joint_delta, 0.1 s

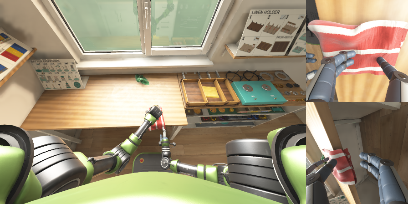R joints -76 -29 90 -95 -77 -55, 326 -83 759, 74 7 -67, -67 8 -74, 56, tips 0 -58 145, 12 15 146, -12 15 147. L joints -36 3 92 -23 -61 -138, 477 -34 799, 0 -7 -100, 100 0 0, 53, tips 0 57 146, 12 -12 145, -12 -14 146. Torso joints 660. Base. Head 0 58. Camera 101 -1 1651, 53 0 -85, 0 -100 0

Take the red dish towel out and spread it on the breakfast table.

R554503506475548496499t500500500i500500500m500500500 L501499499500501500502t500500500i500498501m500499500 B500500500
